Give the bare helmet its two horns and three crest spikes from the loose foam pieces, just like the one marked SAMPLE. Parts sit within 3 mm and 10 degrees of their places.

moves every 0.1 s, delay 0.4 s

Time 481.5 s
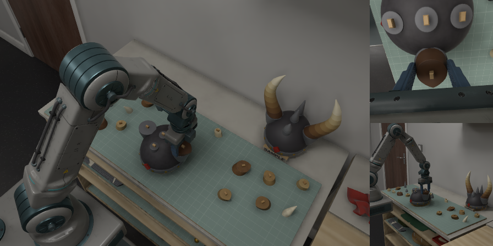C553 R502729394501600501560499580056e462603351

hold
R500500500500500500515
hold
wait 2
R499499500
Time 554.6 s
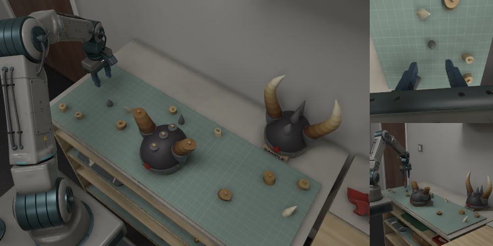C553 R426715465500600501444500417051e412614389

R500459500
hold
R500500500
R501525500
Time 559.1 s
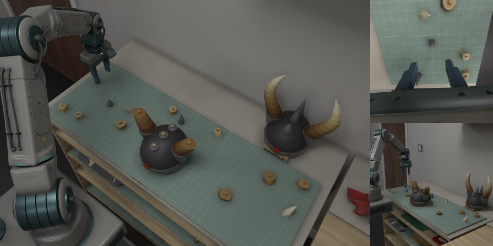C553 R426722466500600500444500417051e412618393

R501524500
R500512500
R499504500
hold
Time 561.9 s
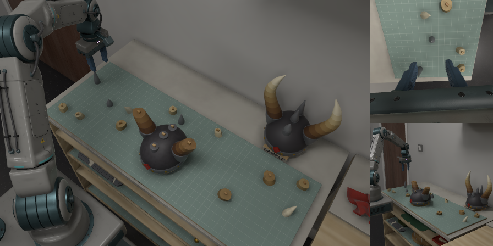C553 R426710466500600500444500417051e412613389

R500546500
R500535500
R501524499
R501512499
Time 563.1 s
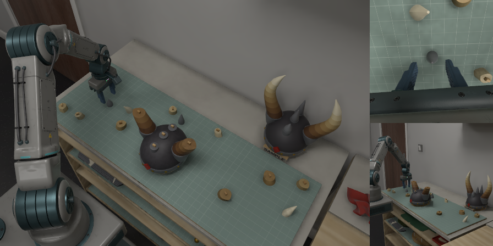C553 R426747465500600500444500417051e411628402

R500442500
R500441500
R499441500
R500442500
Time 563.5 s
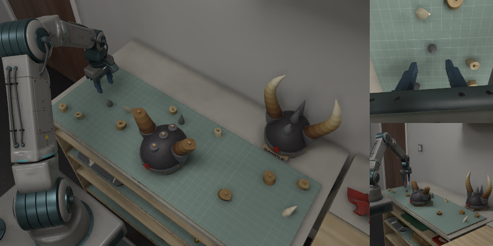C553 R426724465500600500444500417051e411619394

R501444500
R500450500500500501500
R500459500
hold
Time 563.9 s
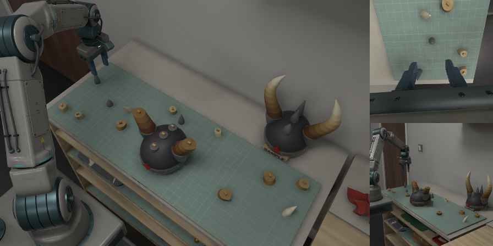C553 R426699466501600500444501417051e411610385

R500500500
R500525500
R500542500
R500554500
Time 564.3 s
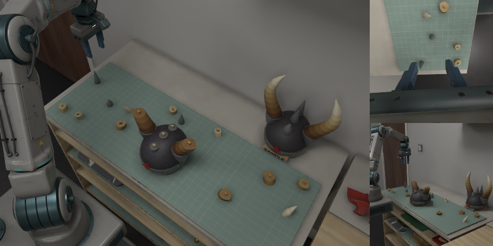C553 R426685465500600500444500417051e412607380

R500557500
R500558500
R500558500
R500559500
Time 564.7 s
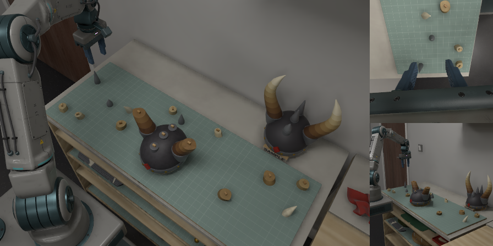C553 R426701466500600500444500417051e412610384

R500557500
R501553500
R500546500
R500535500
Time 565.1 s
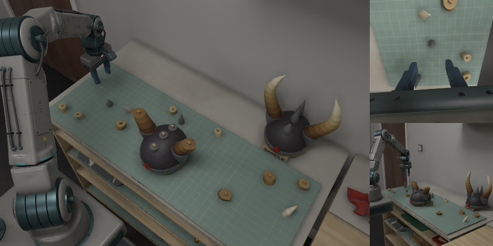C553 R426725466500600500444500417051e411618393

R500524500
R500512499
hold
hold
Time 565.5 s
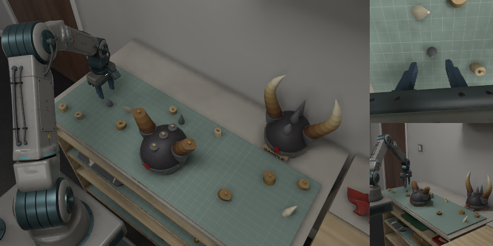C553 R426745466500600500444500417051e412627401

hold
R500488500
R500474500
R500459500
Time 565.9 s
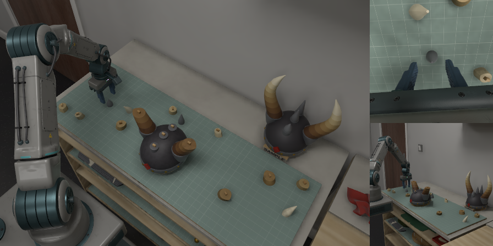C553 R426748465500600500444500417051e412629402

R500450500
R500444500
R500442499
R500441500
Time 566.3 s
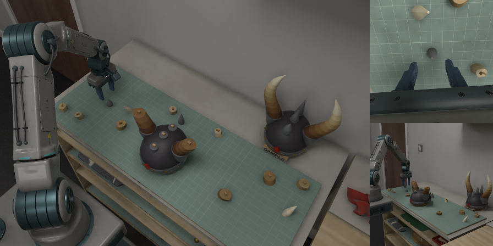C553 R426738465500600500444500417051e412624398

R500441501
R500442500
R501444500
R500450500
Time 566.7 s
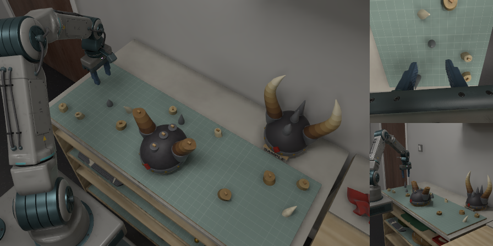C553 R426714466500600501444500417051e411614389

R500460500
R500480500
R500500500
R500525500
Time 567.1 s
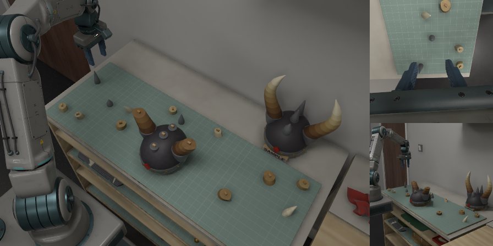C553 R426691466500600501444500417051e412608382

R500542500
R501553500
R501557500
R500559500
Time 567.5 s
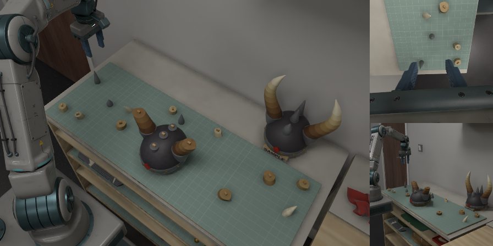C553 R426692466500600500444500417051e412608381

R500559500
R500558500
R500556500
R501552500
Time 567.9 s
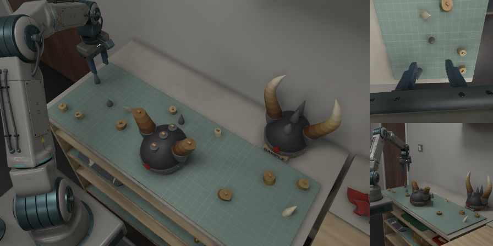C553 R426713466500600500444500417051e412614389

R501546500
R500535500
R500525500
R500512500
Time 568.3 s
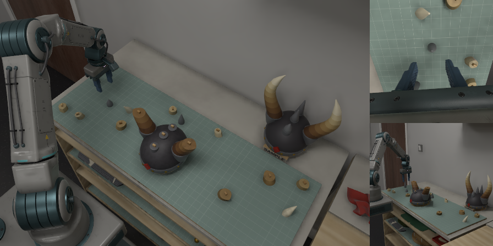C553 R426737466500600500444500417051e412623398

R500504500
hold
R500500499500500499500
hold
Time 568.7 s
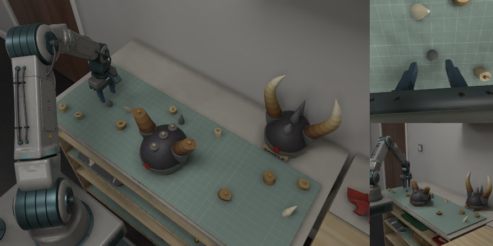C553 R426748466500600500444500417051e412629403

hold
R500487500
R500473500
R500458500
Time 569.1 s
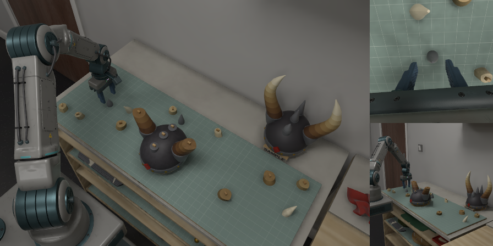C553 R426748466500600500444500417051e411629403

R500450499
R500444500
R500442500
R500442500
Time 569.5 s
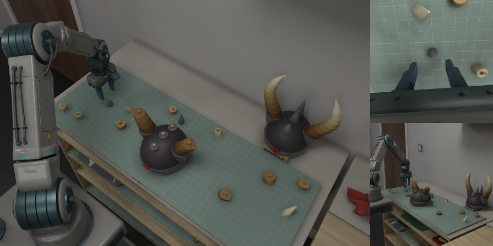C553 R426738466500600500444500417051e411624399

R500442500
R500442500
R501443500500500501500
R500450500
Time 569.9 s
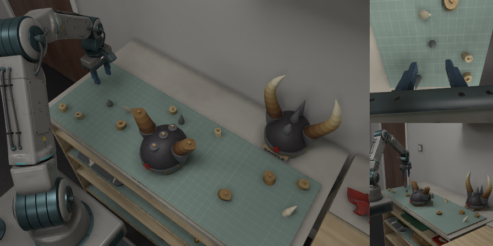C553 R426712466501600500444501417051e411614389

R500460499
R500479500
R500500500
R500525500
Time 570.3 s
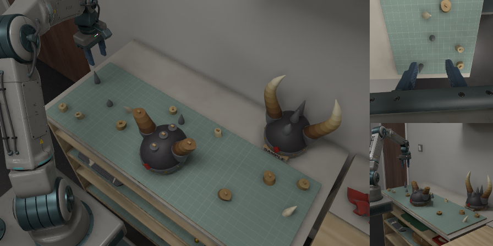C553 R426691466500600501444501417051e412608382

R500542500
R500553500
R501557500
R501558500
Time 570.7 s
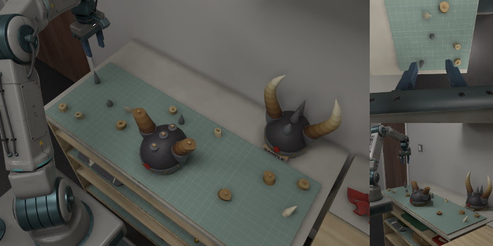C553 R426690466500600500444500417051e412608381

R500558500
R500558499
R500557500
R501553500
